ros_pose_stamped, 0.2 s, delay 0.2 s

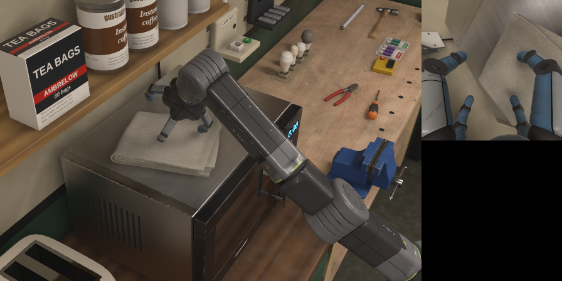R 502 -387 358, 9 -62 -78, 62 64 -45, 120, tips 0 -68 147, 68 1 147, 0 68 147, -68 0 146. Camera 702 626 1093, -21 -76 -62, -97 25 3
pose: {position: {x: 0.5022, y: -0.3874, z: 0.3584}, orientation: {x: 0.296, y: 0.894, z: -0.300, w: 0.148}}
gripper: {position: 0.1200}
thumb: {thumb_x: 0.0000, thumb_y: -0.0677, thumb_z: 0.1466}
index: {index_x: 0.0681, index_y: 0.0006, index_z: 0.1469}
middle: {middle_x: 0.0004, middle_y: 0.0683, middle_z: 0.1470}
ring: {ring_x: -0.0677, ring_y: 0.0000, ring_z: 0.1464}

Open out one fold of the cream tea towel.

pose: {position: {x: 0.4989, y: -0.3945, z: 0.3414}, orientation: {x: 0.273, y: 0.915, z: -0.262, w: 0.137}}
gripper: {position: 0.1198}
thumb: {thumb_x: 0.0000, thumb_y: -0.0678, thumb_z: 0.1466}
index: {index_x: 0.0679, index_y: 0.0005, index_z: 0.1469}
middle: {middle_x: 0.0000, middle_y: 0.0680, middle_z: 0.1464}
ring: {ring_x: -0.0680, ring_y: 0.0000, ring_z: 0.1464}
